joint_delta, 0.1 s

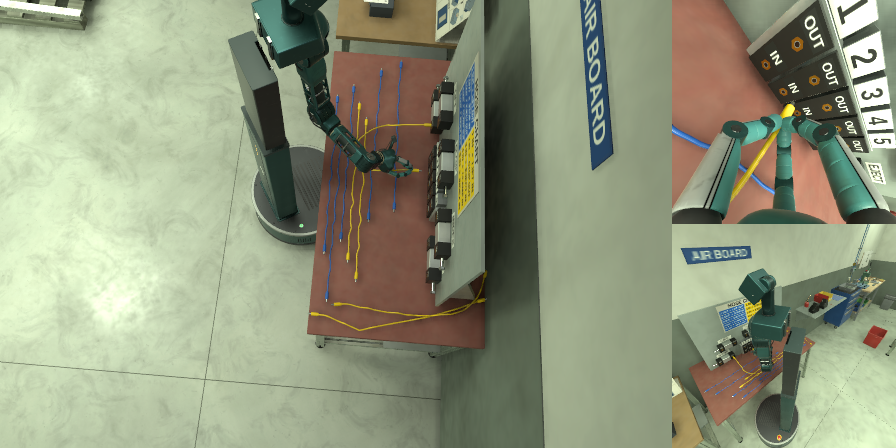R joints 73 4 81 50 -85 -4, 361 -354 84, 74 -48 -48, -27 -86 44, 1, tips 0 -11 153, 4 2 152, -9 5 153. Torso joints 805. Base. Camera -346 -1001 2122, 15 26 -95, 90 -43 3

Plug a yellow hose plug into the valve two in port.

R477513434506547472499t500506497i494496496m509494495
